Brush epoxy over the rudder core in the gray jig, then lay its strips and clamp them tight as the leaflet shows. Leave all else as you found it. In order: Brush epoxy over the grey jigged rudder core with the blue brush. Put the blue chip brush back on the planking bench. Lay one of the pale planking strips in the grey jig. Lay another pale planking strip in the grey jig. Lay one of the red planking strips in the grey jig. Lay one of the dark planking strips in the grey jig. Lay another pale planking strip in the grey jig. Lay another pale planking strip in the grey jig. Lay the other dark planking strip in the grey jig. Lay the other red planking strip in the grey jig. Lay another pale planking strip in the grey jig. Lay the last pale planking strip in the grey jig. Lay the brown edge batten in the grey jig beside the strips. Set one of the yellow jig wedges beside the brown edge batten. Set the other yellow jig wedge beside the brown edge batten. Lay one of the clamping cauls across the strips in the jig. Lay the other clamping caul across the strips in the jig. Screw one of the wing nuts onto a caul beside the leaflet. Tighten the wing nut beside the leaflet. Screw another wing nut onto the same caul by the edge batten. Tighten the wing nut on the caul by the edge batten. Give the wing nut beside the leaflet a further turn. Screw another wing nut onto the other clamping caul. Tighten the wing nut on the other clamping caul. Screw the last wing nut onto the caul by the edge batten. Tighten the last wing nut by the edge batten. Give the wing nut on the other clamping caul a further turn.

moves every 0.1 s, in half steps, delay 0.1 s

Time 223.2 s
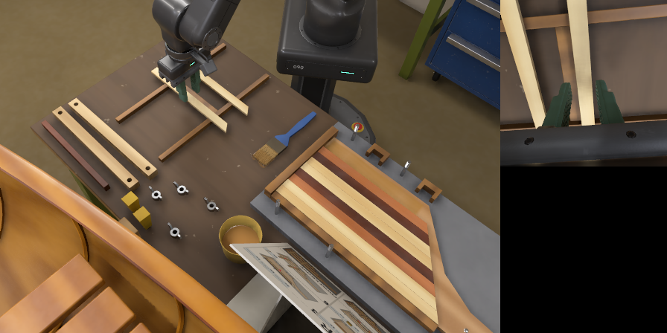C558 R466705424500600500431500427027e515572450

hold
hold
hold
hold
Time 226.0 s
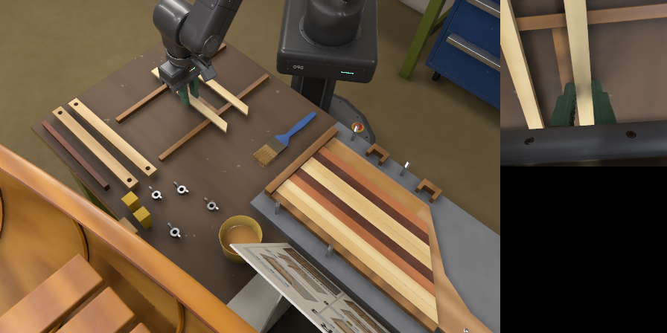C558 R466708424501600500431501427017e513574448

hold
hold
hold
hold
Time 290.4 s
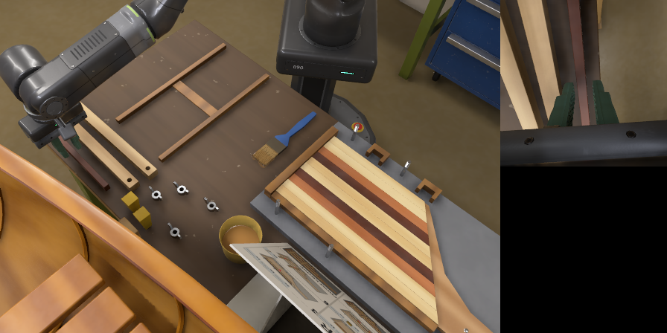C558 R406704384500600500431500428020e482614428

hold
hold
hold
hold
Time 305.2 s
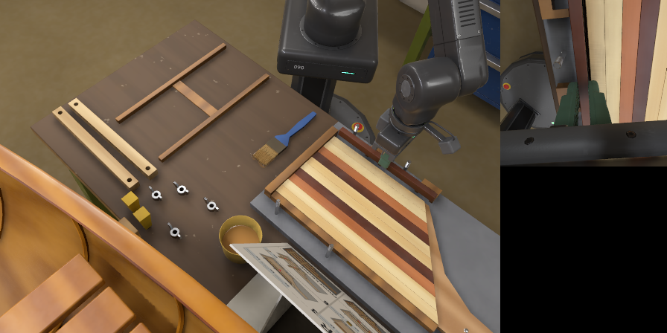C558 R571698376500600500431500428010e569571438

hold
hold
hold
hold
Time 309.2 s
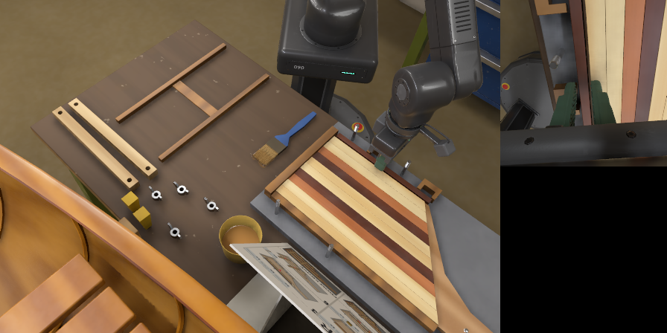C558 R570699377500600500431500428016e569570439

R498488501
hold
hold
hold
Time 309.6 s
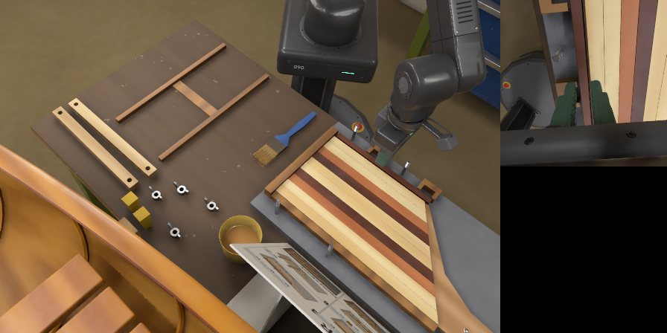C558 R570697377500600500431500428016e569570439

hold
hold
hold
hold
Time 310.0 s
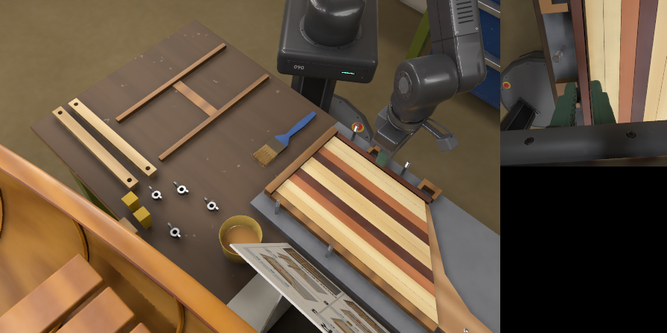C558 R570697377500600500431500428016e569570439

hold
hold
hold
hold
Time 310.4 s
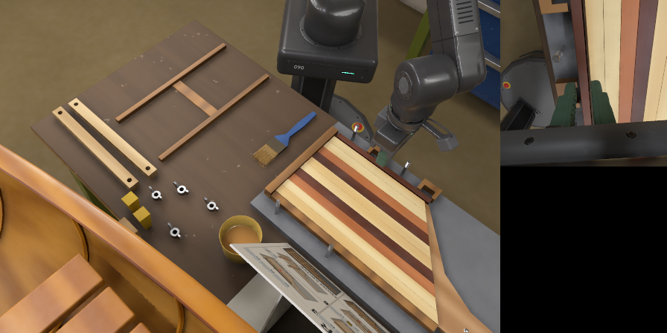C558 R570697377500600500431500428016e569570439

hold
hold
hold
hold
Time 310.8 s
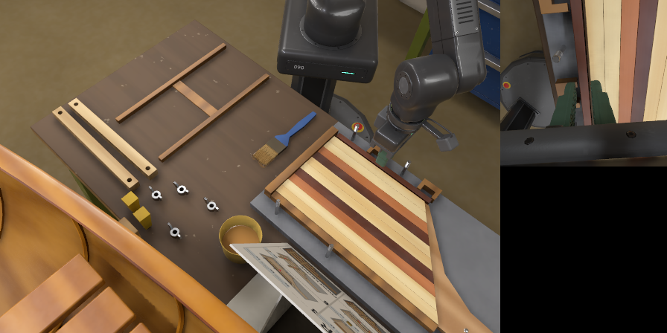C558 R570697377500600500431500428016e569570439

hold
hold
hold
hold
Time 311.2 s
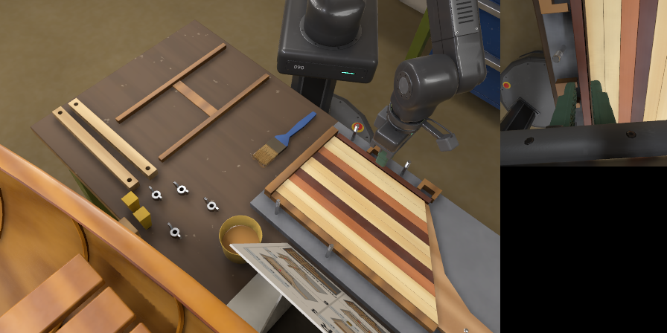C558 R570697377500600500431500428016e569570439

hold
hold
hold
hold
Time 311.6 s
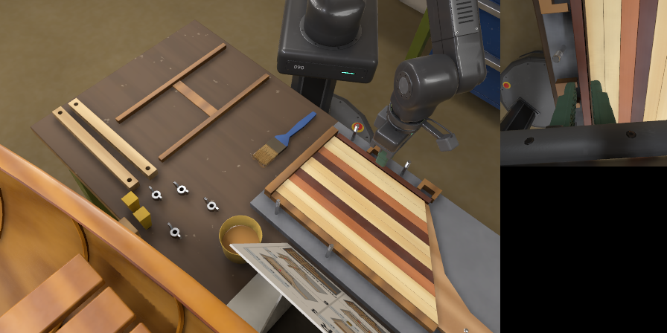C558 R570697377500600500431500428016e569570439

hold
hold
hold
hold
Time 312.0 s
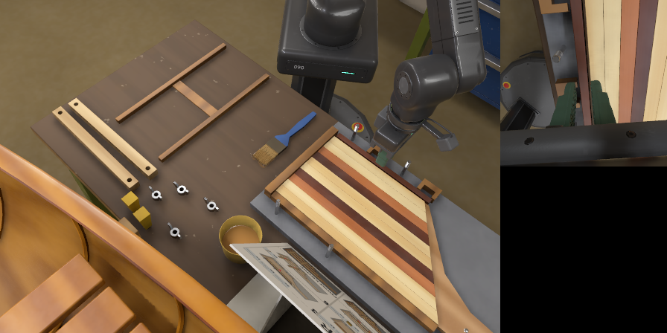C558 R570697377500600500431500428016e569570439

hold
hold
hold
hold
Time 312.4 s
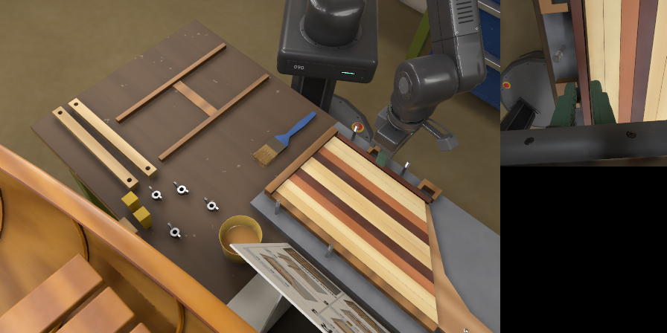C558 R570697377500600500431500428016e569570439

hold
hold
hold
hold
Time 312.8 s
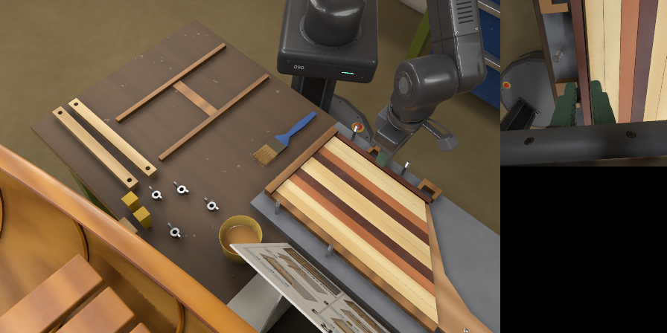C558 R570697377500600500431500428016e569570439

hold
hold
hold
hold
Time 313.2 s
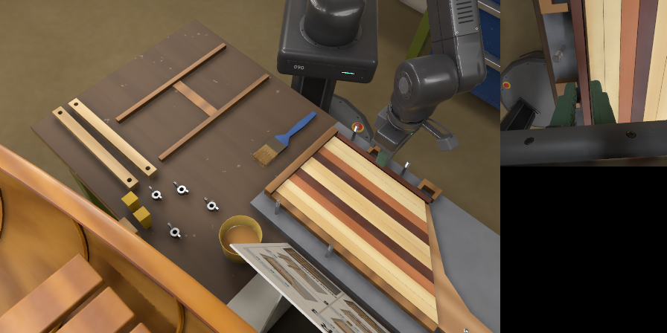C558 R570697377500600500431500428016e569570439

hold
hold
hold
hold
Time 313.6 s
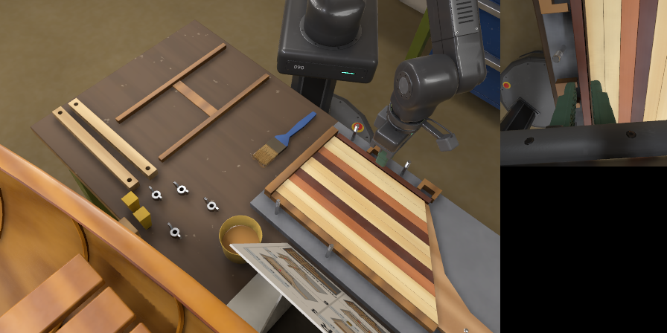C558 R570697377500600500431500428016e569570439

hold
hold
hold
hold
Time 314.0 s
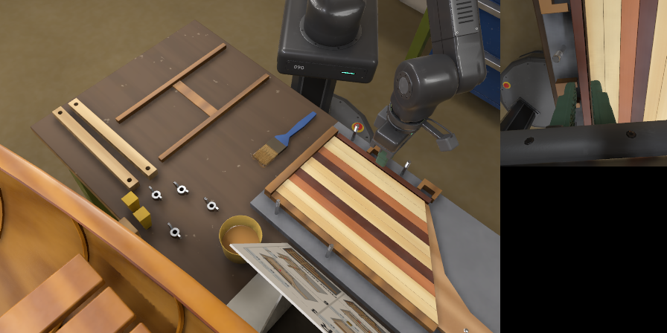C558 R570697377500600500431500428016e569570439

hold
hold
hold
hold
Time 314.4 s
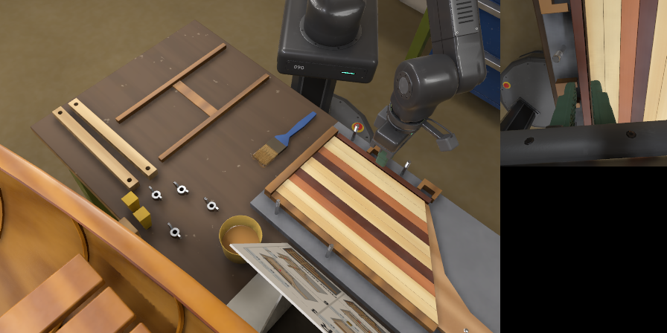C558 R570697377500600500431500428016e569570439

hold
hold
hold
hold
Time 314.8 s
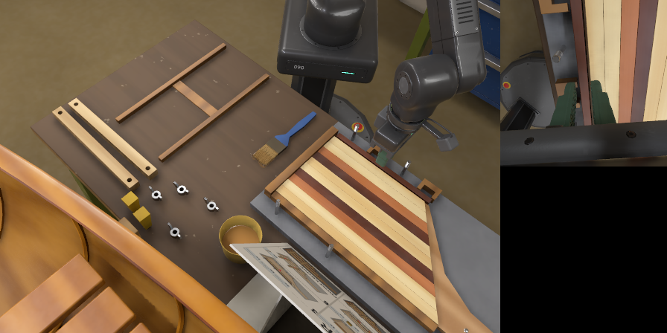C558 R570697377500600500431500428016e569570439

hold
hold
hold
hold
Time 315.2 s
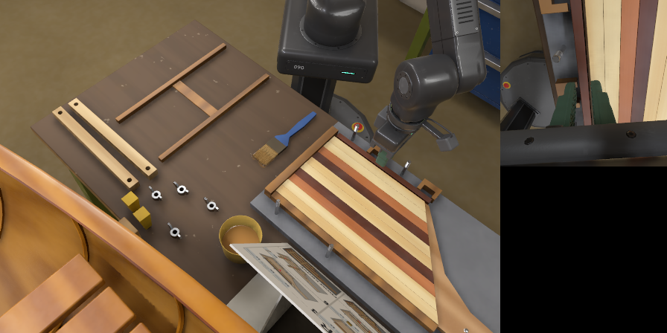C558 R570697377500600500431500428016e569570439

hold
hold
R472490497
R444484493500502500519
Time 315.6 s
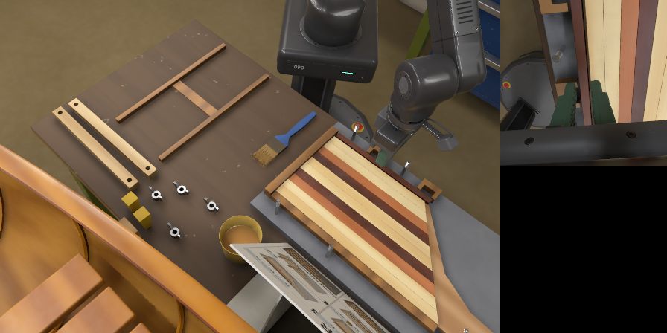C558 R569697376500600500431500427016e568570439

R422486489500512500500
R413492485500522500500
R409496486500530500500
R409498486501536502500
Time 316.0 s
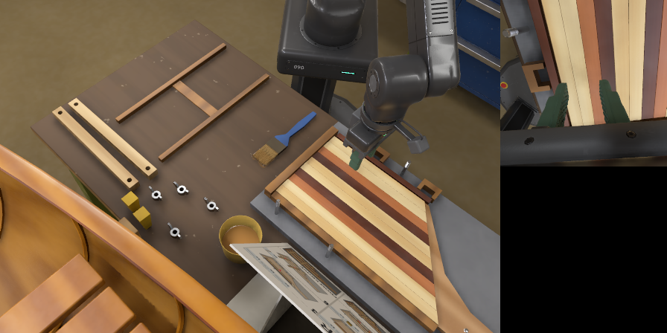C558 R552694373500600500423501436035e559570438

R409498486499538502500
R409498486498538501500
R411498485500538500500
R411500485501538502500
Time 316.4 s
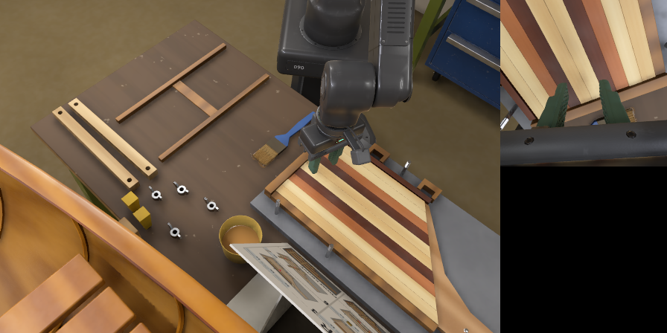C558 R532694370500600500408500460035e550572434

R411498485501538502500
R411498485498538501500
R411498485498536501500
R411498485501536502500
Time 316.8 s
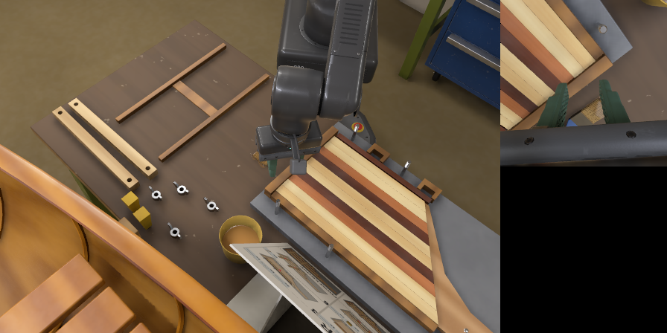C558 R512694366500600500401500488035e541576430

R411500485501538502500
R411500485498538501500
R411498485500538500500
R411498485501538502500
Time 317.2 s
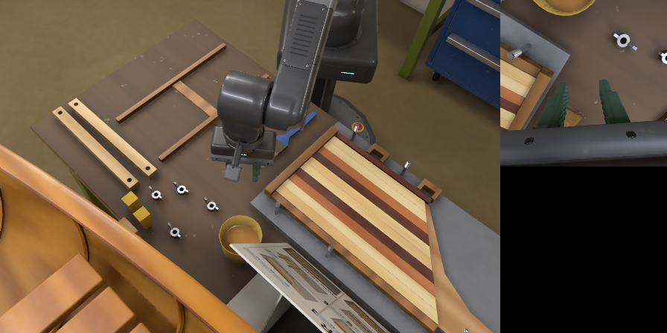C558 R493694363500600500401500517035e531581425

R411498485501538502500
R411498485498536501500
R411498485498536501500
R413498485500538500500
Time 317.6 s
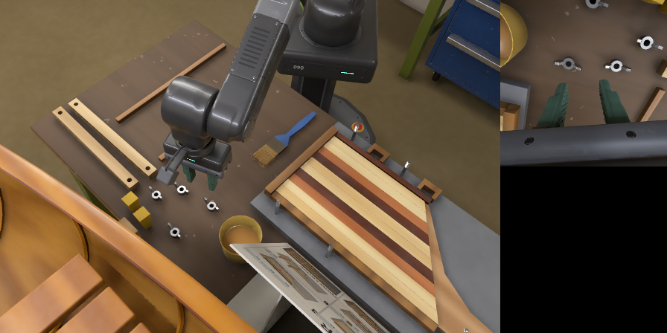C558 R473694359500600500410500544035e520588421

R413498485501538502500
R413500485499536502500
R415502486498524501500
R422504489500512500500
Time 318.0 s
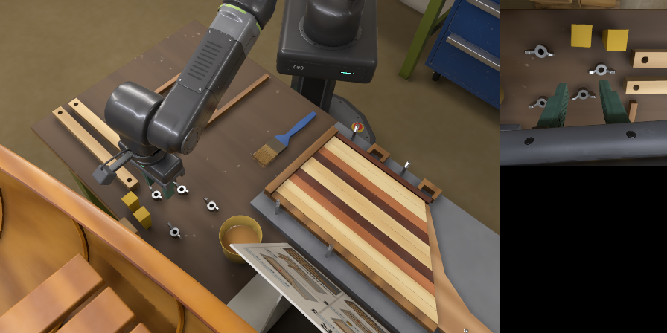C558 R453694355500600500425500566035e509598417

R443508491501506502500
R465508495
R485504498
hold
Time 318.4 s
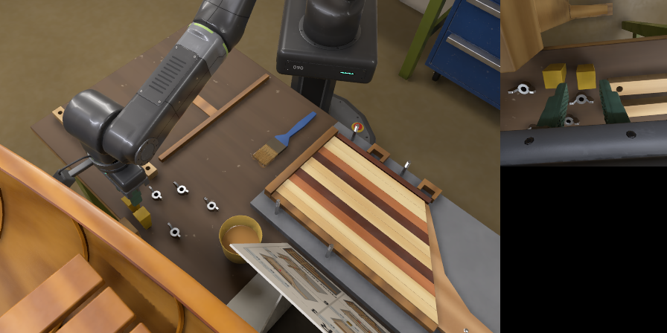C558 R442696353500600500428500569035e504605415

hold
hold
hold
hold
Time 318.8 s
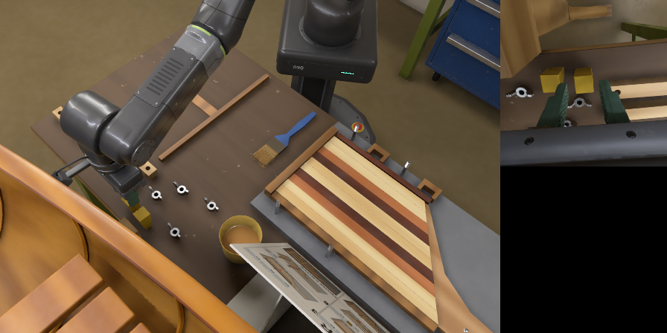C558 R442696353500600500428499569035e504605415

R505496503
hold
hold
hold
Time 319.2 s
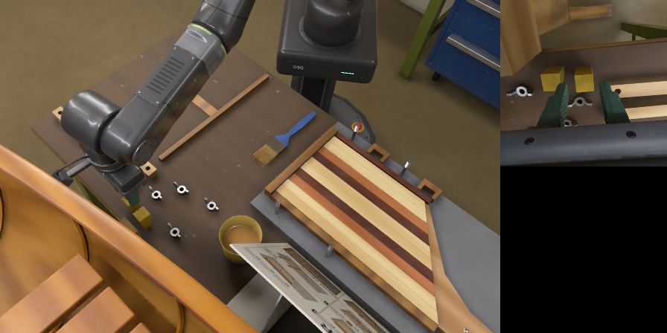C558 R442696353499600500428499569035e504605415

hold
R502498501
hold
hold
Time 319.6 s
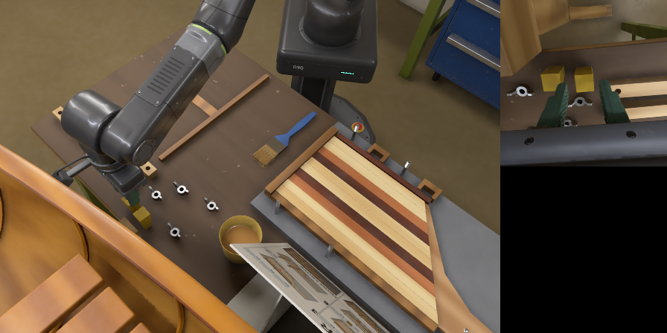C558 R442696353499600500428499569035e504605415

hold
hold
hold
hold
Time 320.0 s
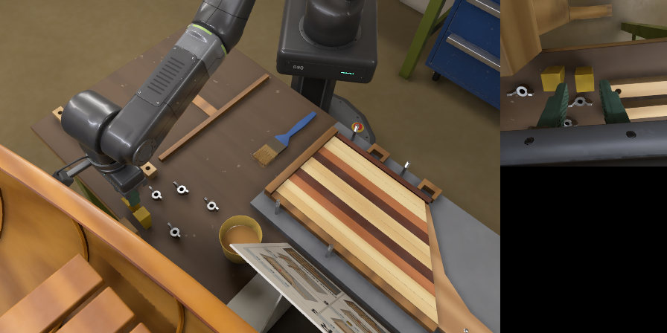C558 R442696353499600500428499569035e504605415

hold
hold
hold
hold
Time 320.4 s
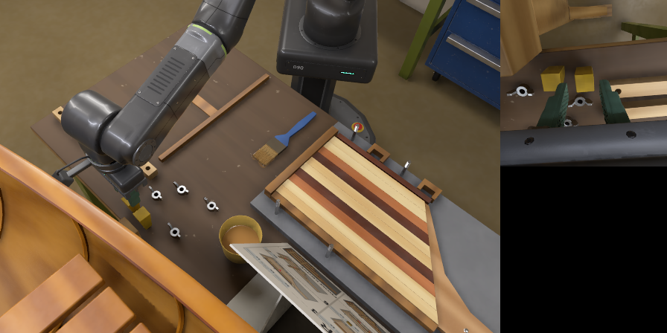C558 R442696353499600500428499569035e504605415

hold
hold
hold
hold
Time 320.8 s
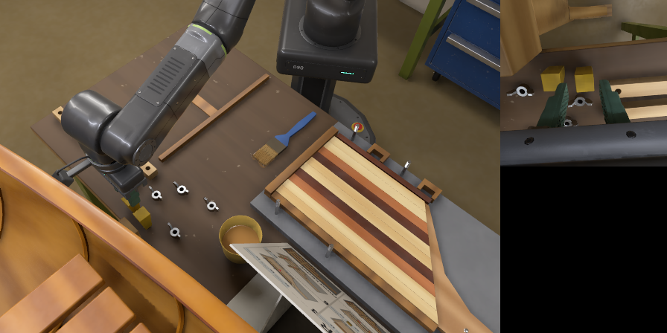C558 R442696353499600500428499569035e504605415

hold
hold
hold
hold
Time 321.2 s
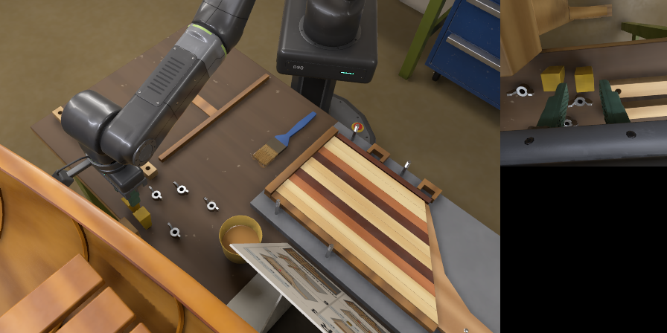C558 R442696353499600500428499569035e504605415

hold
hold
hold
hold
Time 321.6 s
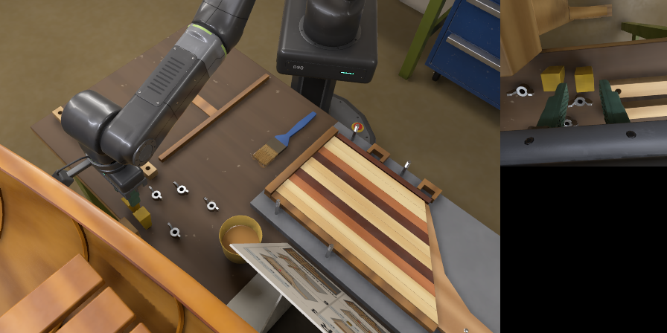C558 R442696353499600500428499569035e504605415

hold
hold
hold
hold
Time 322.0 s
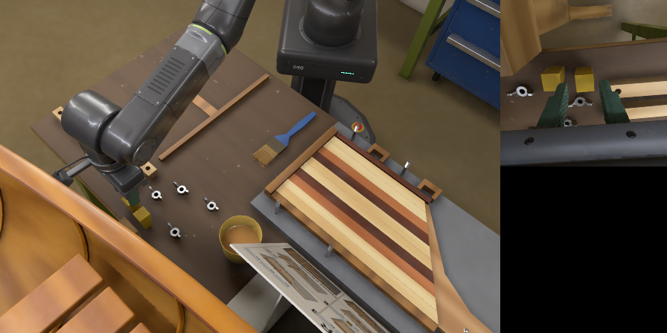C558 R442696353499600500428499569035e504605415

hold
hold
hold
R502506501
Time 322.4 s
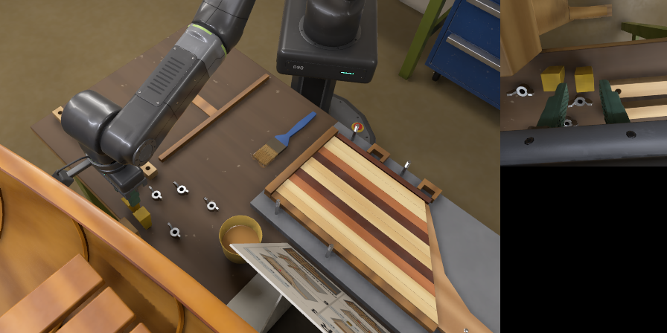C558 R442696353499600500428499569035e504605415

R501516504
R501522504499500498500
R502522501
R502524501
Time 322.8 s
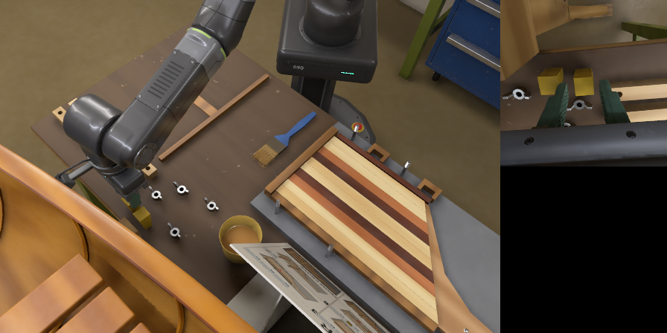C558 R442700354500600500428500569035e503606414

R502522501
R502516501
R502508501
hold
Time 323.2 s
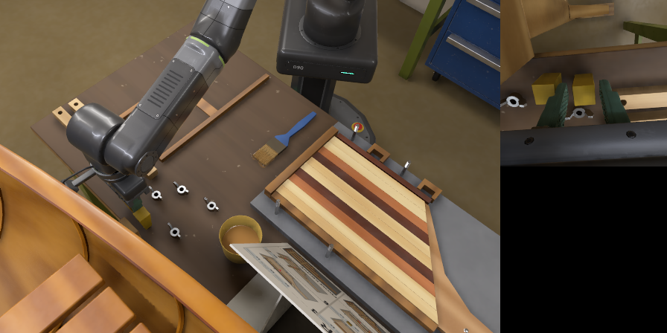C558 R442705354500600500428500569035e502608413

hold
R502498501500500500464
hold
hold
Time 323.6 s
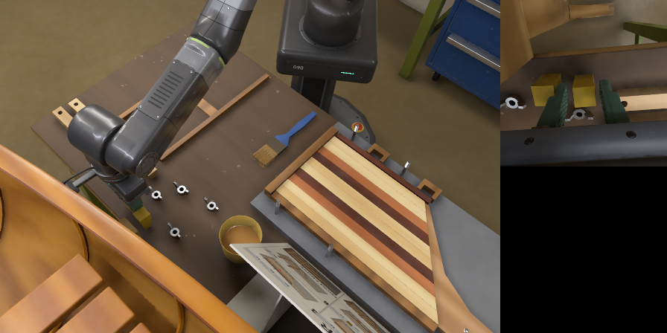C558 R442705354500600500428500569035e502608413

hold
hold
hold
hold
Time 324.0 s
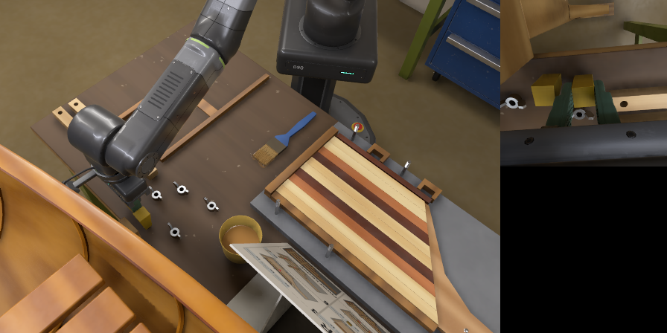C558 R442705354500600500428500569022e502608413

hold
hold
hold
hold
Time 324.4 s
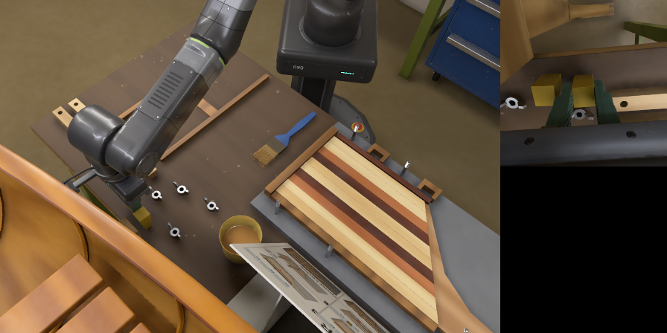C558 R442705354501600500428500569022e502608413

hold
hold
hold
hold
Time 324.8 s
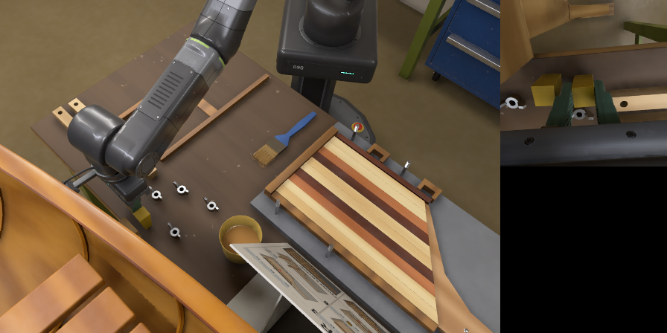C558 R442705354501600500428500569022e502608413

hold
hold
hold
hold
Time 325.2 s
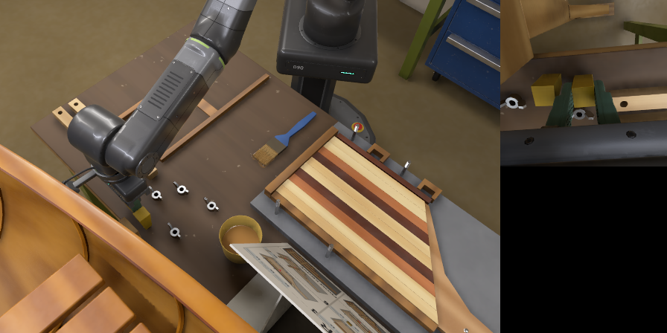C558 R442705354501600500428500569022e502608413

hold
hold
hold
hold
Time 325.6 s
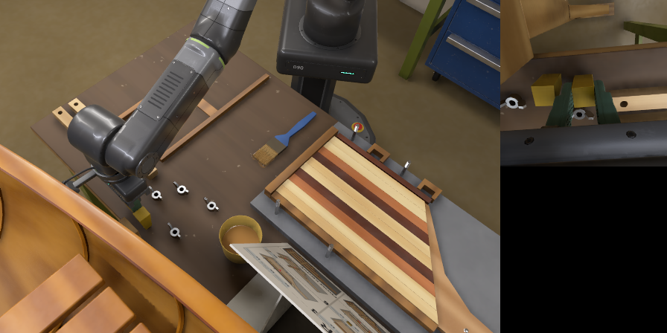C558 R442705354501600500428500569022e502608413

R513472503
R528446505
R547424505
R564420505
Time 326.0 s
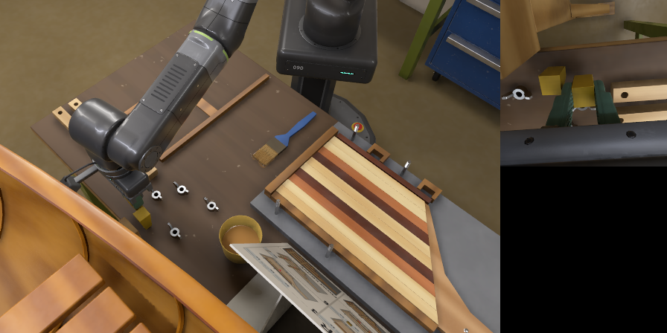C558 R446697354500600500428500569022e507601416

R582430504
R595450505500500500500
R604472506
R608488507
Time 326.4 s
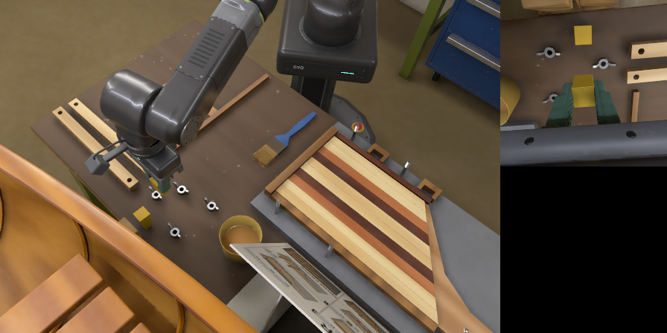C558 R464685355500600500428500569022e520588422

R610496509
R610498507
R610498507
R610498507
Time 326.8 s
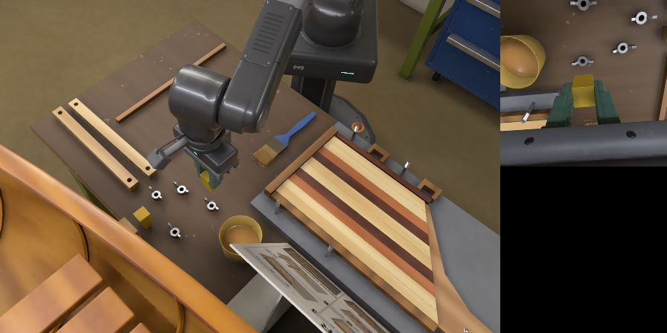C558 R488684356500600500428500569022e532580426

R610498509
R610498509
R610498507
R608498507
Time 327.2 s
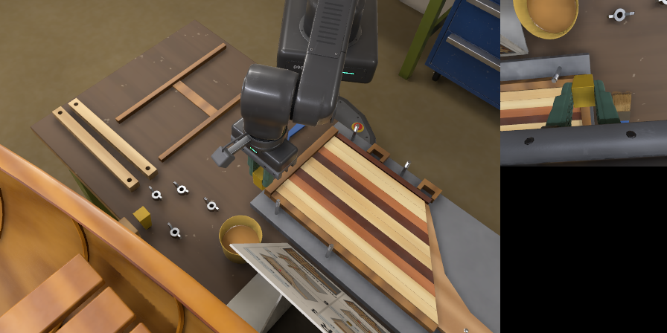C558 R512684357500600500428500569022e544575430

R608498507
R608498507
R608500507
R608498507
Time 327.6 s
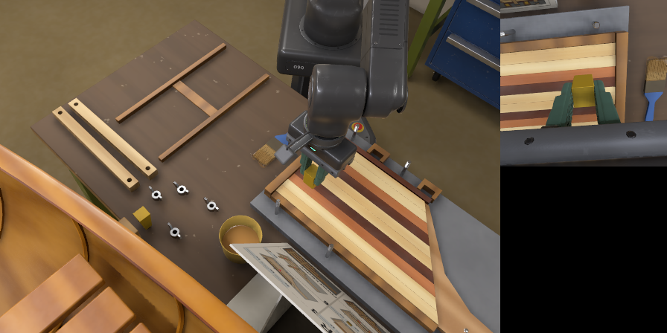C558 R536684359500600500428500569022e555572433

R608498507
R608498507
R608500507
R608500507
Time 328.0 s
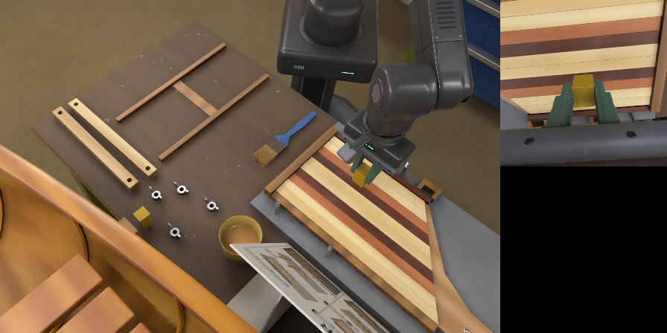C558 R559684360500600500428500569022e565572436

R608504507
R604512508
R591528506
R572538505
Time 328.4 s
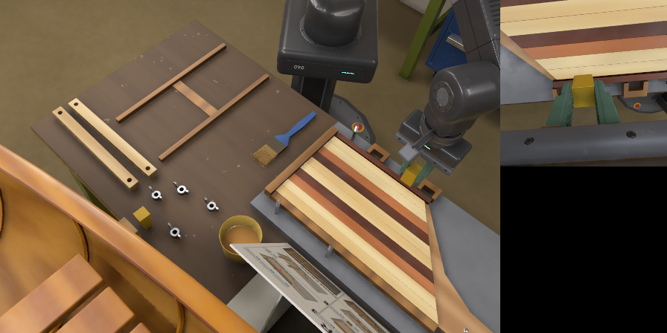C558 R583686361500600500428500569022e575574435

R545538504
R524528504
R507514504500498500500
R501502502
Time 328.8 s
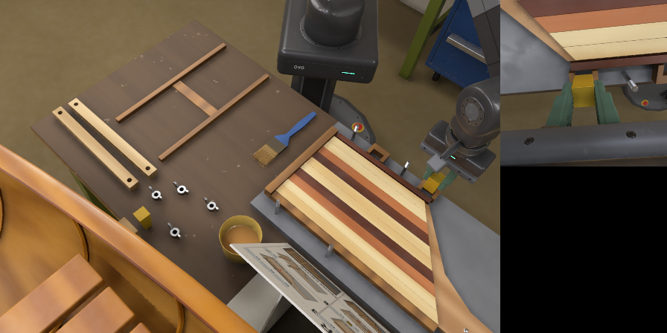C558 R592694361500600500428500569022e579576432

hold
hold
hold
hold
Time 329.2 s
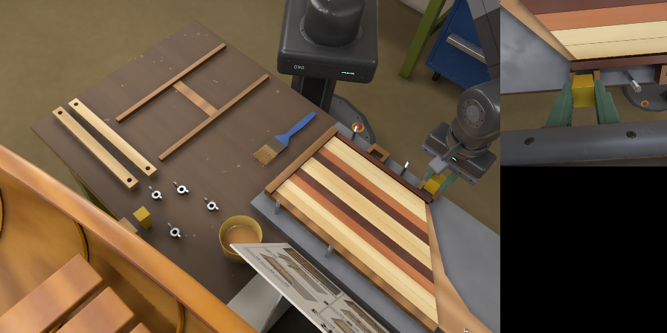C558 R592694361500600500427500569022e579577432

R495498504
hold
hold
hold
